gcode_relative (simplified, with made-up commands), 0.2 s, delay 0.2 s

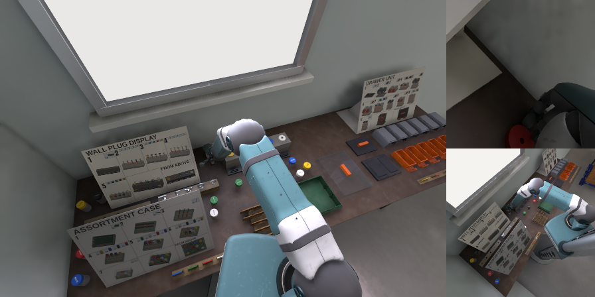R 560 387 -4, 0 0 -100, 81 59 0, 23, tips 16 20 106, 17 73 107, 6 44 74. Base. Camera 11 189 910, 56 12 -82, 21 -98 0

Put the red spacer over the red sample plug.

G91 G1 X0.0 Y0.0 Z0.0 A0.0 B0.0 C0.0 S17.5
M100 (thumb) 0.0 1.2 -0.4
